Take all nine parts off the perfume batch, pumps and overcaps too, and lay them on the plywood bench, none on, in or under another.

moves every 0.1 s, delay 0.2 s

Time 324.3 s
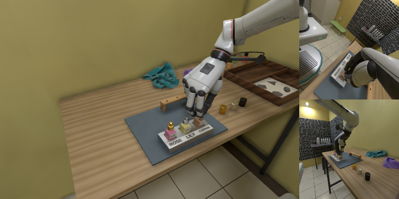C535 R542608378500600499421499439009t521550676i534581678m508580677r485561579l469559572e578501309

R500500500
hold
hold
hold
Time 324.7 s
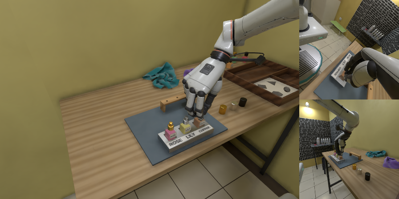C535 R542608378500600499421499439009t521551676i534581678m508581677r485561579l469559572e578502309

Rt501511496i498492497m500496498
Rt500499500i500499500m500499500
Ri500501500m500501500
Rt500499500i500502500m500502500
Rt500499500i500502500m500503500
Rt500498500i500502500m500503500
Rt500494500i499507499m500507500r500498505l501498505
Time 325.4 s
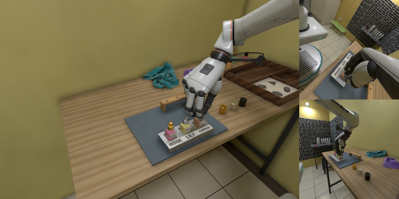C535 R542608378500600499421499439013t521548676i534583678m508582677r485561579l469559572e577502309

Rt500495500m501506500l501498504
Ri500504500r500497509l501498508
Rr500499505l501499504
Rt501500500
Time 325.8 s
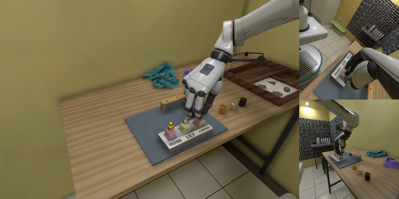C535 R542608378500600499421499439024t521543676i533590677m508589677r486559583l469557575e578502309

Rr500500503l500500502
hold
Rr500500503l501500502
Rr500500503l501500502
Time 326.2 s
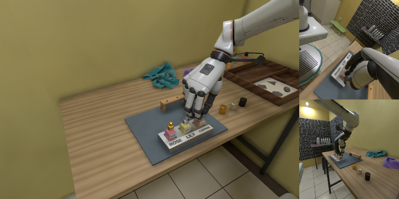C535 R542608378500600499421499439026t521543676i534590678m509590677r486558590l469556581e578502309

R501500499500502500500l501500502
R501499499500505500500r500499502l500500502
R501499499500510500500l500499502
R501499499501514500500
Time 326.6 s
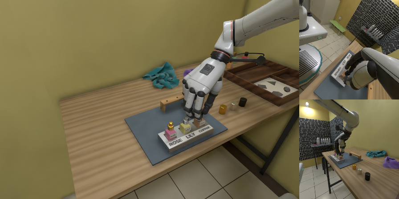C535 R542609378500600499420499441026t521543676i534590678m509590677r486558593l470556583e578501309

R500499499501516500500
R501498499500517500500l501500500
R501499499500517501500
R501499499501517501500
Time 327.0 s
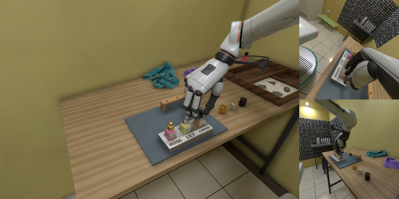C535 R542609378500600499409500459026t521543676i534590678m509590677r486557594l469555585e579500305

R501499499501517500500
R501498499501517500500
R500499498501516500500
R500499498501516500500
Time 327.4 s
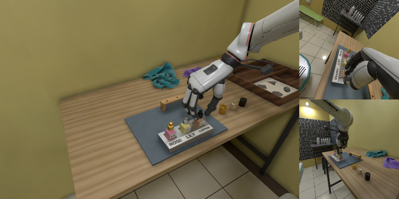C535 R542609378500600499401500484026t521543676i534590678m509590677r486557594l470555585e580498298

R500499499501517501500
R501499499500517501500
R501499499500516500500
R500499500501516500500
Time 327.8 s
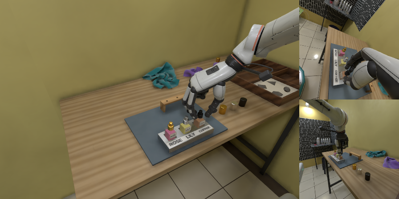C535 R542608378499600499401499510026t521543676i534590678m509590677r486557594l470555585e581496290

R500499499501517500500
R501499499501516500500
R501499499501517500500
R500500499501517500500
